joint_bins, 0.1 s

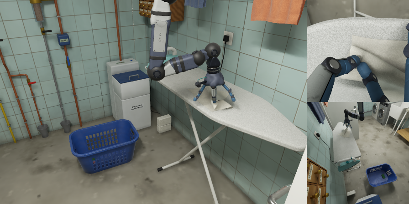R joints 37 -13 130 -1 -109 -72, 193 -148 938, 11 -9 -99, 82 58 4, 0, tips 0 -6 148, 97 0 143, 0 9 148, -90 0 145. Torso joints 667. Base. Camera -662 -754 1466, 54 70 -47, 79 -62 -2

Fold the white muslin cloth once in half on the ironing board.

129 132 119 129 124 127 0 128 128 128 128 128 128 128 128 128 128 128 128 128 128 128 128
